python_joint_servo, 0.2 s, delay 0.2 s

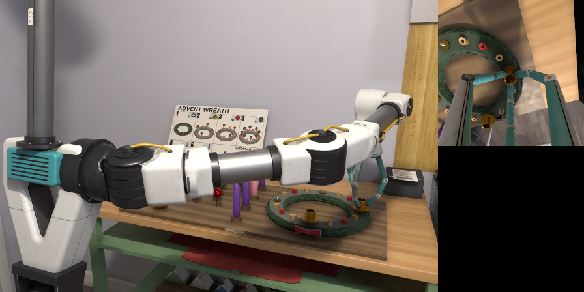R joints 109 67 -86 49 -96 102 -59, 588 -627 922, 0 0 -100, -76 -65 0, 23, tips 0 -20 199, 16 8 198, -15 7 198. Torso joints 230. Base. Camera -540 -656 1371, 89 38 -25, 39 -92 -1
arm.servo_j([1.896, 1.167, -1.507, 0.849, -1.668, 1.778, -1.033])
arm.gripper.move(0.023)
arm.move_thumb(0.000, -0.020, 0.199)
arm.move_index(0.016, 0.008, 0.198)
arm.move_middle(-0.015, 0.007, 0.198)
torso.move(0.230)
base.move(0.000, 0.000, 0.000)

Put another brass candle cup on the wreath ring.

arm.servo_j([1.907, 1.166, -1.532, 0.839, -1.651, 1.766, 0.064])
arm.gripper.move(0.008)
arm.move_thumb(0.001, -0.006, 0.195)
arm.move_index(0.000, -0.003, 0.192)
arm.move_middle(-0.001, -0.001, 0.193)
